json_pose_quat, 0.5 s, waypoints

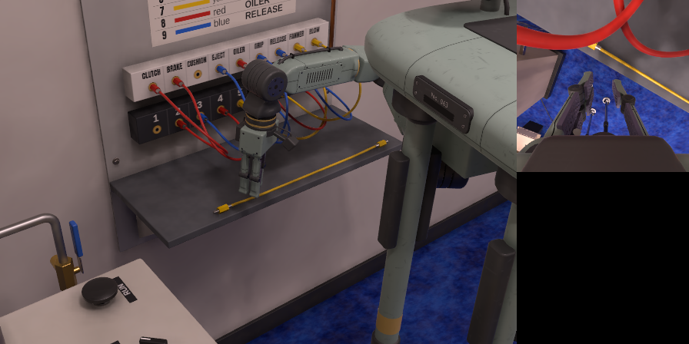R 497 256 879, 4 9 -100, 70 -71 -3, 31. Base. Camera -605 657 1637, 80 -30 -53, -35 -94 -1
{"arm": {"position": [0.497, 0.256, 0.879], "rotation": [0.032, -0.925, -0.376, -0.037], "gripper": 0.031}, "base": [0.000, 0.000, 0.000]}

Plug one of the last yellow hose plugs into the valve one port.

{"arm": {"position": [0.505, 0.278, 0.848], "rotation": [0.024, -0.844, -0.534, -0.037]}}
